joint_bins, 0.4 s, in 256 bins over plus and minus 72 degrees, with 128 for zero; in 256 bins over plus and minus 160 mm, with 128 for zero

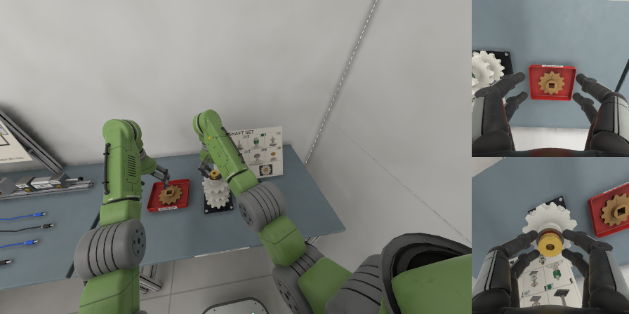R joints -22 29 70 13 122 145 76, 583 4 232, 0 0 -100, 38 93 0, 38, tips 18 -27 147, 18 27 146, -18 27 146, -18 -27 146. L joints 7 10 90 16 112 157 15, 558 253 239, -1 -1 -100, 0 100 -1, 80, tips 18 48 146, 18 -48 147, -18 -47 146, -18 48 146. Torso joints 765. Base. Camera 117 -13 758, 72 -12 -68, -17 -99 0

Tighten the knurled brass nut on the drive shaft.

128 128 128 128 128 128 43 77 128 128 128 128 128 128 128 128 128 128 128 128 128 128 128 128 128 128 128 162 128 128 128 128 128 128 128 128 128 128 128 128 128 128 128 128
